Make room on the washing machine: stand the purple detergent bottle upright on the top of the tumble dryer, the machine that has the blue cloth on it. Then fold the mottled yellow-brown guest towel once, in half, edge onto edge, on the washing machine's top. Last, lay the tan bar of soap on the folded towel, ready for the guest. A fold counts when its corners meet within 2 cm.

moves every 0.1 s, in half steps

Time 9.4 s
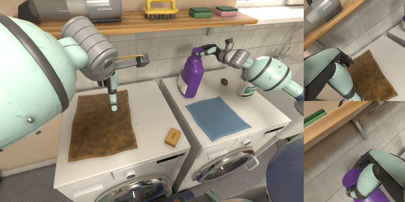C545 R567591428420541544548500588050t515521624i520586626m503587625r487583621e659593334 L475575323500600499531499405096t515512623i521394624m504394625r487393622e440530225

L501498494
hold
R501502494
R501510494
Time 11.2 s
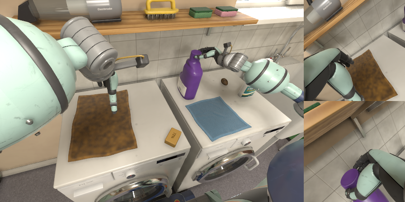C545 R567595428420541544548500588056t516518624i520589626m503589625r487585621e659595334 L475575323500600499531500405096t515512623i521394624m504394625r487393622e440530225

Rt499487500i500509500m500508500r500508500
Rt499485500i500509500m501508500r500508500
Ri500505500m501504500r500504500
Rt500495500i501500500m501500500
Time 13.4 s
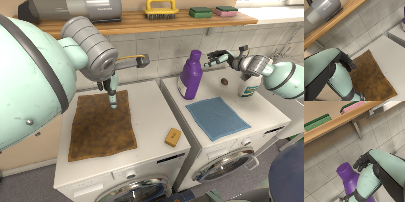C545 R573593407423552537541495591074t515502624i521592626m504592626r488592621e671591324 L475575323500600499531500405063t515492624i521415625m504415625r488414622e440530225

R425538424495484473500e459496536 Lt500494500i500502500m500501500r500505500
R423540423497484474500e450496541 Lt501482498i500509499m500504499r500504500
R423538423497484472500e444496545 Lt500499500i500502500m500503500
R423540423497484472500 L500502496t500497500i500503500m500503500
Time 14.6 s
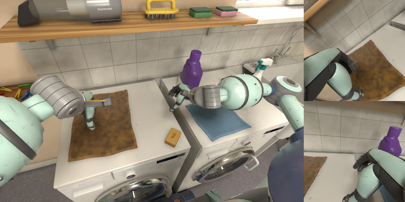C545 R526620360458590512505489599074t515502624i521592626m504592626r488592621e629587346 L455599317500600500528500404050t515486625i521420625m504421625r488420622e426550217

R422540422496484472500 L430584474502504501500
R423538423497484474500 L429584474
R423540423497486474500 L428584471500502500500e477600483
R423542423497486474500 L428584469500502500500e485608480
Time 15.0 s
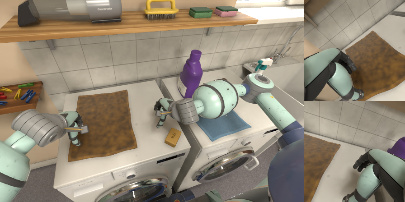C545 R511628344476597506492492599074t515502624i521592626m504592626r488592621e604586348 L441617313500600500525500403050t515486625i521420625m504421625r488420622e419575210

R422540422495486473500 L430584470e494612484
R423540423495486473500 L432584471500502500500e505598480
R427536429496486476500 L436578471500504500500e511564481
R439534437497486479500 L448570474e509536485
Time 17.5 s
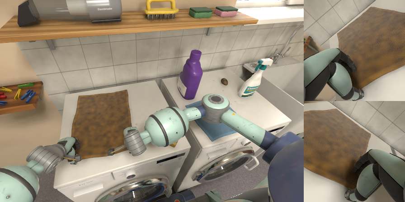C545 R483658328500600500477500597050t515514624i521580625m504579626r488580621e565600334 L426658315500600500523500403050t515486625i521420625m504421625r488420622e418584211

R502512496 L496506489
hold
L497496488
hold
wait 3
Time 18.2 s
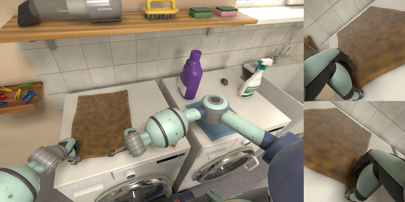C545 R483660328500600500477500597050t515514624i521579625m504579626r488580621e565601333 L426659315500600500523500403050t515486625i521420625m504421625r488420622e418583212

L496494485m500499500
hold
hold
hold
R501502498e504516500 L497500488i500501500
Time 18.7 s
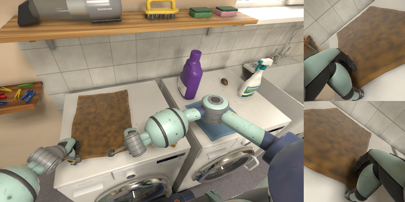C545 R483659328500600500477500597050t515514624i521579625m504579626r488580621e565601333 L426659315500600500522500403051t515486625i521420625m504420625r488420622e418584211

R501506498e505526498 L497504488
Re504518500 Lm499500500
R501504498
Lm500500501
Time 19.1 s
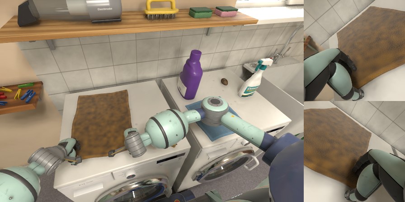C545 R483660328500600501478499597050t515514624i521579625m504579625r488580621e565603333 L426660315500600500523500403050t515486625i521421625m504421625r488420622e418584211

R501502498498500499500 Lm500500501
hold
Rt500501500i500498500m500498500r500499500 Lt500498500i500502500m500501500r500502500
Rt500505500i500495500m500495500r500495500 L496498485t500495500i500505500m500505500r500505500
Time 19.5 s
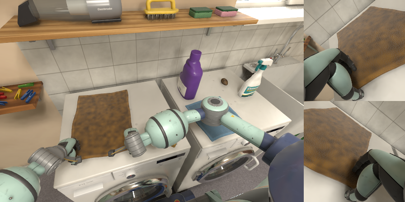C545 R483660328500600500478500597049t515515624i521579625m504579625r488580621e565603333 L426660315500600500523501403050t515486625i521421625m504421625r488420622e418584211

Lr500505500
Rt500504500i500495500m500495500r500495500 Lt500495500i500505500m500505500r500505500
Rt500504500i500495500m500495500r500495500 L495498487t500495500i500505500m500505500r500505500
Ri500495500m500495500r500495500 Li500505500r500505500
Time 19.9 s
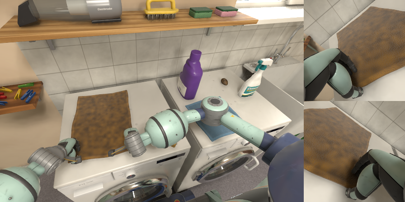C545 R483660329500600500478500597038t515520624i521573625m504573625r488574621e565603333 L426660315500600500522500403038t515480625i521426625m504427625r488427622e418584211

Rt500504500i500495500m500495500r500495500 Lt500495500i500505500m500504500r500505500
Rt500504500i500495500m500495500r500495500 Lt500495500i500505500m500504500r500505500
Rt500504500i500495500m500495500r500495500 Lt500495500i500505500m500504500r500505500
Rt500504500i500495500m500495500r500495500 Lt500495500i500505500m500504501r500505500
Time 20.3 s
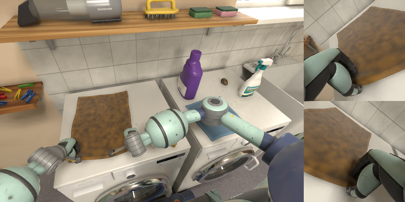C545 R483660329500600500478500597028t515524624i521567625m504567625r488567621e565603333 L426660315500600500522500403027t515474625i521432625m504432625r488433622e418584211

Rt500504500i500495500m500496500r500496500 Lt500495500i500505500m500504501r500505500
Rt500504500i500495500m500496500r500496500 Lt500495500i500505500m500505500r500505500
R502504496t500505500i500494500m500496500r500495500 Lt500495500i500505500m500505500r500505500
Rt500505500i500494500m500496500 Lt500495500i500506500m500505500r500505500
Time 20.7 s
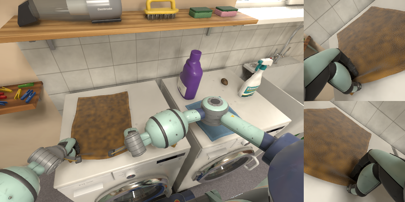C545 R483660329500600500478500597018t515529624i521562626m504562625r488562621e565603333 L426659315500600500522500403016t515468625i521437626m504437625r488440622e418584211

Rt500505500i500494500m500496500r500495500 Lt500495500i500506500m500505500r500505500
Rt499505500i500494500m500496501r500495500 Lt500494500i500506500m500505500r500505500
Rt499505500i500494500m500496501r500495500 Lt500494500i500506500m500505500r500505500
Rt500505500i500493499m500495500r500495500 Lt500494499i500507499m500505500r500505500
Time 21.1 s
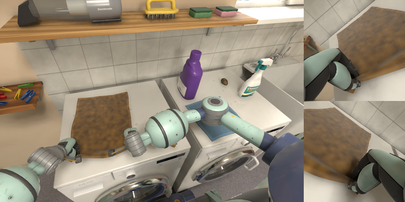C545 R483660329500600500478500597006t515535625i521555626m504557626r488556622e566603333 L426659315500600500522500403005t515463625i521443626m504443625r488446622e418584211

R503502495t500506500i500493499m500495500r500495500 L496498485t500492499i500508499m500505500r500506500
R502490492t500507499i500493498m500495499r500495500 L496484480t500495499i500505499m500506499r500506500e499486511
R503474488t500505499i500497499m500494500r500495500 L498470477t500496499i500503499m500507499e500512496
R503458484t500503499m500494500r500496500 L501454474m500507499
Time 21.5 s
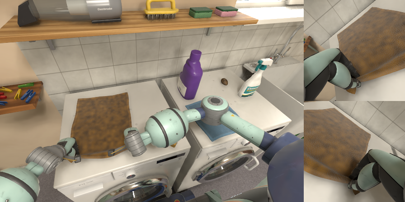C545 R483658328500600500478500597002t515535626i522553626m504552626r488550622e565602333 L426657314500600500523500403003t515464626i521445627m504447626r487453622e418590208

R506448483t500505499i499497499m500496499 L504448471500500500500t500493498i500505499m500502499
R507440481t501520494i499488496m500496497 L508440473t501479493i499513496m501505497e503528493
R506432478t503534486i498481492m500492494 L508434473500502500500t503465485i498521491m501509494
R505422474t505542477i497475487m501488492e497440503 L507422470t505457477i497526487m501513492
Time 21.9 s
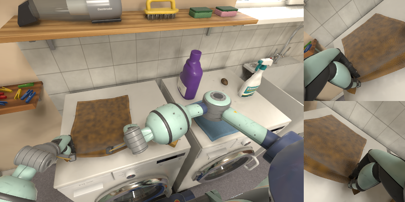C545 R484646324500600500478500597000t515537625i522552626m504551626r488547622e565596334 L427646311500600500523500403000t516463626i521447627m504448626r488453622e422606203

R507416470t505542477i497474487e498410499 L507412470e493476510
R508414468t505541478m502489494e498406495 L509410471
R507416470e502414492 L508416473m503511494
R506438477e504432491 L508438477
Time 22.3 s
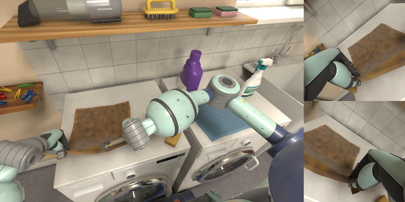C545 R485629319500600500478500597000t516539625i521553626m508551626r488547622e564576332 L428629305500600500522500403000t516461625i522446627m501450625r488453622e422608202

R504456486m497488493e508446493 L505456485
R503478493e504472495 L502476490t504459477
Re505494503
hold
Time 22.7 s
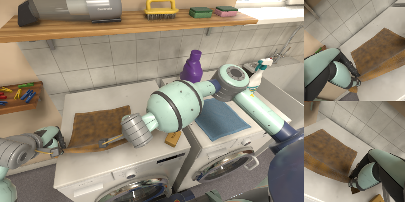C545 R485623317500600500478500598000t515539625i521553626m502550625r488547622e564568330 L428623304500600500522500403000t516461625i522446627m501450625r488453622e422607203

Rm503489494 L502500496
hold
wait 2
Ri497473487
R498500504 L501498503
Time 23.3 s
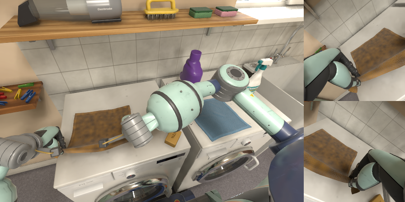C545 R485623317500600500478500598000t516539625i521553626m502549625r488547622e564568331 L428623304500600500522500403000t516461625i522446627m501450625r488453622e422607203

R495500520 L497500516
R490504540500498500500 L492502536
R486506559t504541478 L488504554500498500500
R481508575 L483506569
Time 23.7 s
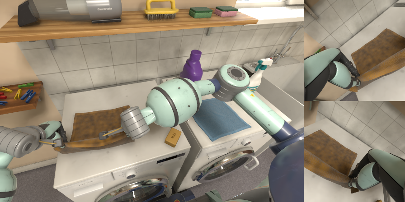C545 R483624325500600500477500597000t516539625i522553626m502549625r488547622e566569332 L427624312500600499523499403000t516461625i522446627m501450625r488453622e419594206

R478510585 L480508581e502306587
R479514587 L480512586
R478518585502498501500e499550511 L485518585503500499500
R480522581e498560510 L484524583
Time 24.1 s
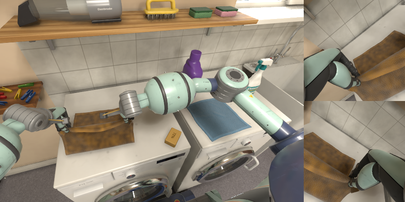C545 R479627344500600500477500597000t516539625i522553626m502549625r488547622e567573334 L422627329500600499523499403000t516461625i522446627m501450625r488453622e420565221

R480530577500498500500e492552503 L484528578503498499500
R481532575e486538496 L485532575
R482534573e480536491 L488534574
R484538568e473540487 L489538567
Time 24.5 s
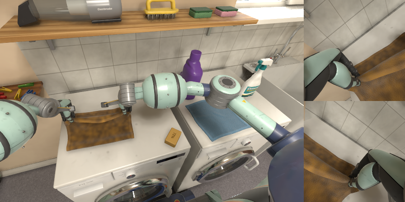C545 R474634360500600500476501597000t516539625i522553626m502549625r488547622e565581334 L418633346500600499524499403000t516461625i522446627m501450625r488453622e423558240

R486540559e470544484 L490540559
R488540550 L492540551
R490540540 L492540541
R494540532 L494540532
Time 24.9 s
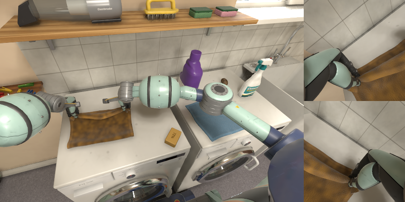C545 R472643372500600500476500597000t516539625i522553626m502549625r488547622e561587332 L416642357500600499524499403000t516461625i522446627m501450625r488453622e426561254

R495542526 L496540529
R497544525500500500500 L497544525
R496546522 L497546525e524536568
R499540522 L499542522e534520575
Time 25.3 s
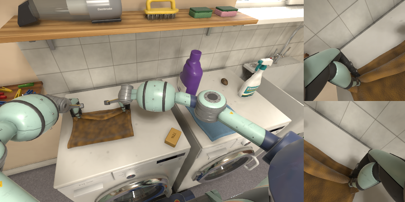C545 R470652378501600500476501597000t516539625i522553626m502549625r488547622e556593328 L414651364501600500524499403000t516461625i522446627m501450625r488453622e428566264

R500532513e462544463 L501534518e542508577
R506518507e472540470 L501516512e534508560
Re478530477 Le519518540
L502498496
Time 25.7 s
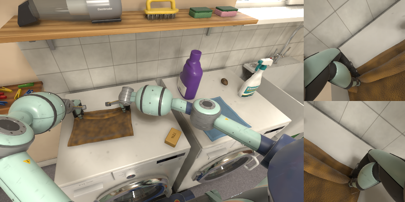C545 R469657382500600500476501597000t516539625i522553626m502549625r488547622e554599325 L414656367500600500524500403000t516461625i522446627m501450625r488453622e434564272

hold
hold
hold
hold
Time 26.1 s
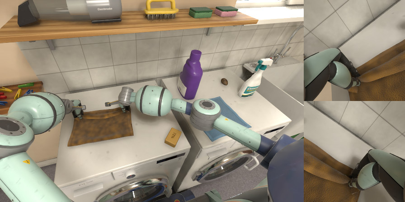C545 R469657381500600500475500597000t516539625i522553626m502549625r488547622e554599325 L414657367500600500524500403000t516461625i522446627m501450625r488453622e434564272

L506496496
hold
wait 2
R506498496501500503500t503535482i497479490m503494496r499504501 L505498498t503465482i497521490m503506496r499495501
R505498498t500507497i499503500m501511502r497522504 Lt500493496i499497499m502489501r498481503
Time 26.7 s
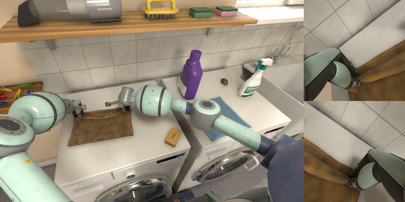C545 R469657382500600500475500597000t516539625i522553627m502549625r488548622e554599325 L414656367500600500524500403000t516461625i522446627m502449625r487452622e434564272

R506496501501500503500t499473501i499531501m500535502r498535502 L503496499t499528501i499475501m501466502r498463502
R507494499500500504500t499462500i499539499m501538501r500535499 Lt499539500i499465499m501461500r500463499e508522521
R507494499t500459499i499531498m501529499r502527497 L502494501t500542499i499468499m501470499
R508494497501500503500t500479498i500516497m501516498 L504492502t500521498i500481498m501485498r502489498
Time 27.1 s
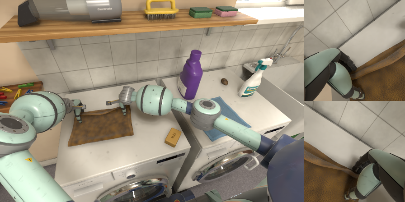C545 R469657383498600500476499597067t515507626i521589627m504587627r487588623e554599325 L414656368500600500524500403068t515495626i521413627m504410626r486413623e435563273

R506494496503498503500i500505499 L504494502t500506499m500495499r501493499e510524527
R507492499 L502494501r501495499e512522527
R508494497501500503500 L504494502
hold
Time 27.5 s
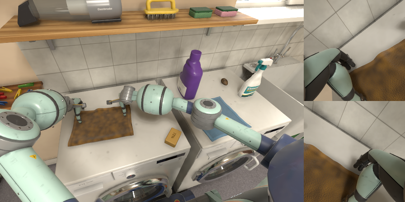C545 R468656384496600501475498597081t515499624i521595626m504595625r487594622e555599326 L414655369500600500524500403080t515501625i521405626m504405625r487406622e436563275

hold
hold
R507480494499500502500 L503480499
R506464496500500504500 L502460501
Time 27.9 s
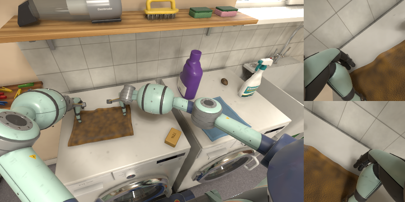C545 R468654385495600501475498597081t515499624i521594626m504595625r487594622e555599326 L413654370500600500524500403080t515501625i521405626m504405625r488405622e436563275

R507446499502500505500 L502442501
R508440497501498507500 L501434498
R518438495501496507500 L500434487
R531446486499490506500 L497438472500498500500e492494483
